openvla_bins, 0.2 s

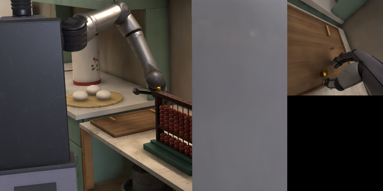R 74 85 1988, 3 97 25, 38 -24 89, 36, tips 13 15 105, 20 63 106, 5 63 105, -8 34 55. Base. Camera 628, -3 -97 -25

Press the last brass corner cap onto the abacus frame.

127 134 130 128 128 128 114 128 128 128 128 128 128 128 128 128 128 128 128 128 128 128
